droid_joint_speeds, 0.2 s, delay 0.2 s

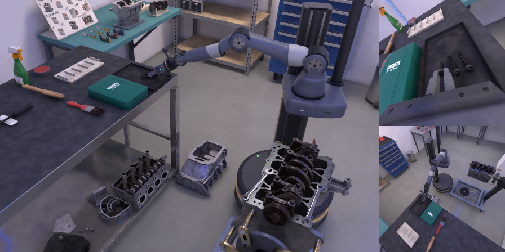R joints 100 87 25 0 13 -167, -89 -834 854, -14 -80 -58, -94 30 -18, 13. Torso joints 530. Base. Camera 1714 -376 1864, -80 -10 -60, -14 99 2

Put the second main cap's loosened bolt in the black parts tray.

[0.00, 0.02, -0.04, -0.01, 0.03, 0.01, 0.77, 0.000, 0.000, 0.000, 0.00]
